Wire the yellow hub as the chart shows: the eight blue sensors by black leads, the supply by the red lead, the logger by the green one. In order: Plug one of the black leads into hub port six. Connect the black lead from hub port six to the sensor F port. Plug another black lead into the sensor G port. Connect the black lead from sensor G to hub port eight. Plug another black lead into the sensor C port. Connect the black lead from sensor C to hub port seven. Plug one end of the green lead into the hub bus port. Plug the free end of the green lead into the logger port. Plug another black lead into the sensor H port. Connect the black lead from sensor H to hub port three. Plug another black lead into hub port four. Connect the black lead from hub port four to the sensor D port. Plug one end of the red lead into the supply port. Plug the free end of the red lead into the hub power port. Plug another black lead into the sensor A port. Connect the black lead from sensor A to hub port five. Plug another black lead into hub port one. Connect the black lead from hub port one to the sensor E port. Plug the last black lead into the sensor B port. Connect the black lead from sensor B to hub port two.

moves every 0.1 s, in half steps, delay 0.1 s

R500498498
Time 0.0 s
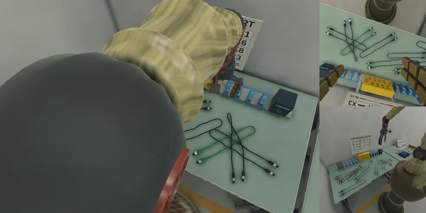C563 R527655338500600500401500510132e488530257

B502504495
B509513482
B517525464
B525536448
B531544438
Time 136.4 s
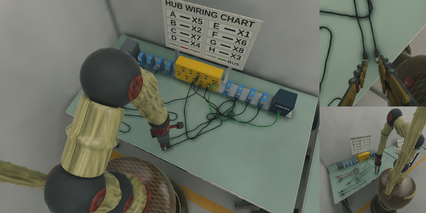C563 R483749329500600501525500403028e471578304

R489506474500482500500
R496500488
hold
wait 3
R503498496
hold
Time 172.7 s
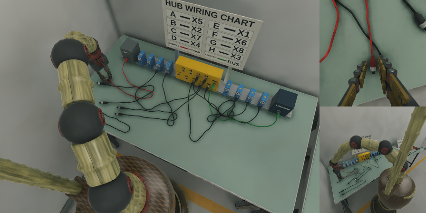C563 R395761432500600500432500427028e420622355

hold
R503496496
hold
hold
hold
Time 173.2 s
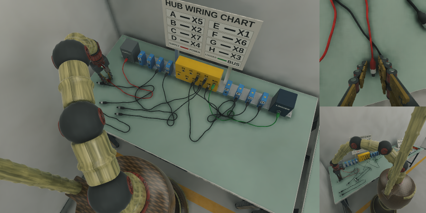C563 R395764432500600500432500427028e420624356

R501496497502500499479
hold
hold
hold
hold
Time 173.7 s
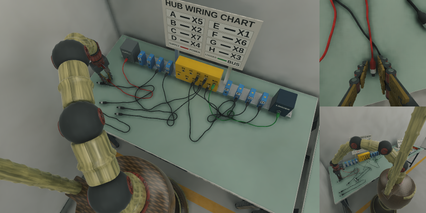C563 R395763432500600501432501427022e420623355

hold
hold
hold
hold
R501482497
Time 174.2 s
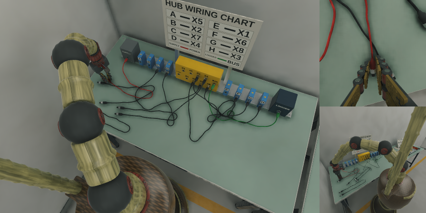C563 R395764432500600501432501427014e420623355

R501460497
R518432495500506500500
R545412487498516501500
R581418482498532501500
R610444477498544501500
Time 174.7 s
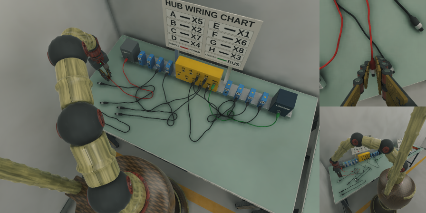C563 R397755432500600501430501429014e423614352

R631470473498552501500
R635482473499554498500
R634484474499554498500
R633482472499554498500
R634482471499554498500
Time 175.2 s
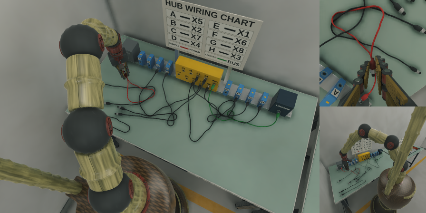C563 R430744426499600501405500468014e440602347

R634482471499554498500
R634482474499554498500
R634482474499554498500
R635484473499554498500
R635484473499552498500
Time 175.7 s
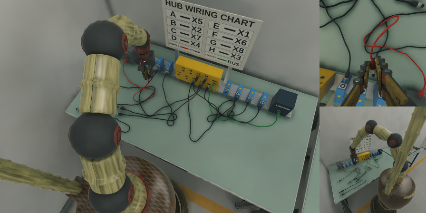C563 R465740419499600501401499516014e458597342

R630498480499540498500
R620520490499522498500
R587540501
R547546511
R516534512
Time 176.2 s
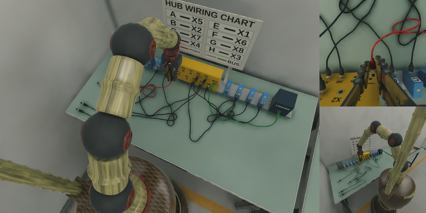C563 R496743416499600500410499544014e475600342

R501514506
hold
R500494496502500499500
hold
hold
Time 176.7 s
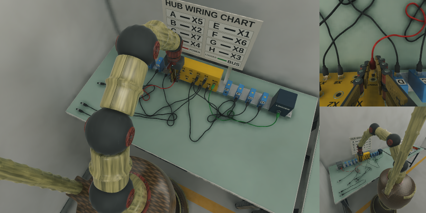C563 R498747418500600500410500544014e476604344

hold
hold
R500496500
R504496503
R506496506
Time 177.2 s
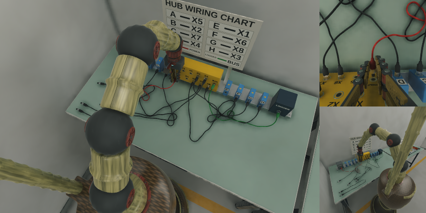C563 R498748418500600500410500544014e476604345

R509496509
R507496510
R506498508
R506498506
R506496508
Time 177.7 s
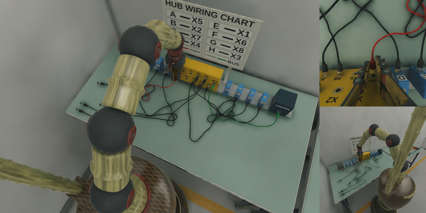C563 R499748421500600500410500544014e476606346

R507494512
R508494514
R508492516
R509492518
R511492521
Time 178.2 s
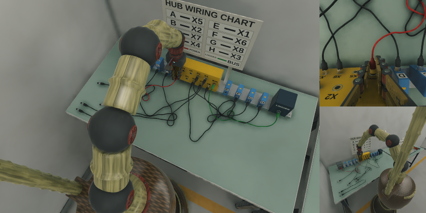C563 R500748422500600498410500544014e477608347

R512492523
R501496497498500501500
R501494497502500499500
hold
hold
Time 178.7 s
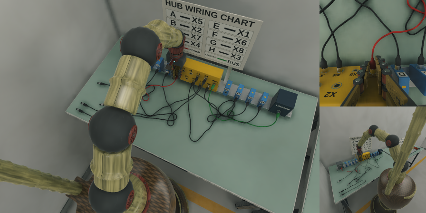C563 R500748423500600499410500543014e477608347

hold
hold
R500490496503500501500
R499492494
hold
hold
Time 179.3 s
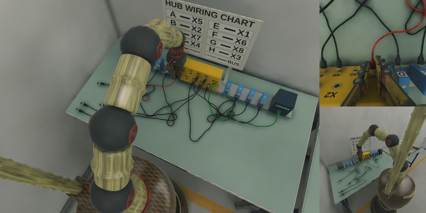C563 R500748423500600500410500543014e477607347

R500494496
hold
hold
hold
R500494496500500500514
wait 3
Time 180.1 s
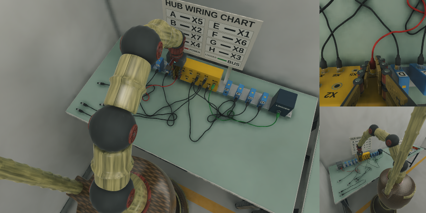C563 R500748423500600500410500543014e477607347

hold
hold
hold
hold
R500490496
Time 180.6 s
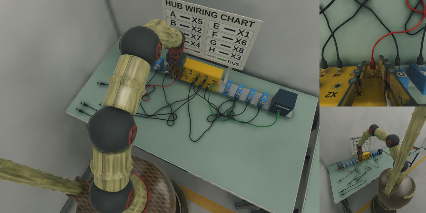C563 R500747422500600500410500543028e477607347

R498468492
R485448485
R456438478502494499500
R422450476500482500500
R392476489500462500500
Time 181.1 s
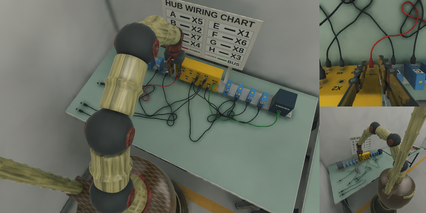C563 R496739420500600501409500542028e474600342

R377504502498448501500
R370518508498440501500
R370516511500438500500
R370514508500438500500
R371512505501440502500
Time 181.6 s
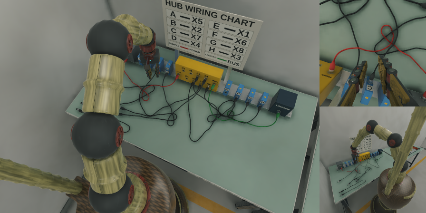C563 R465739421501600500400501499028e458597343

R372514507501440502500
R370514508501438502500
R370514508499438503500
R370514508499438503500
R371514510501438502500
